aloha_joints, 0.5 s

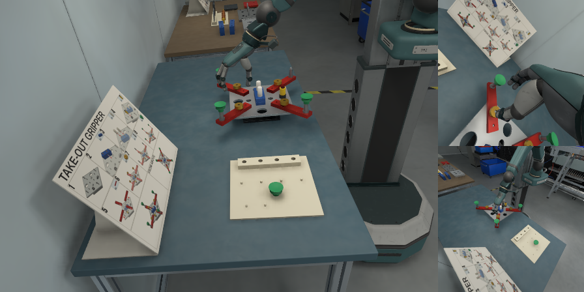R joints 76 41 93 9 0, 231 -628 181, 1 -2 -100, 24 -97 2, 63, tips 15 7 124, 24 86 125, 6 86 125. Torso joints 708. Base. Camera 1185 -547 642, -79 -14 -59, -9 99 -11
[1.328, 0.714, 1.615, 0.149, 0.001, 0.66, 0.015, 0.007, 0.124, 0.024, 0.086, 0.125, 0.006, 0.086, 0.125, 0.708, 0.000, 0.000, 0.000]

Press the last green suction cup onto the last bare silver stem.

[1.136, 0.766, 1.579, 0.137, 0.007, 0.67, 0.015, 0.007, 0.124, 0.024, 0.086, 0.125, 0.006, 0.086, 0.125, 0.708, 0.000, 0.000, 0.000]
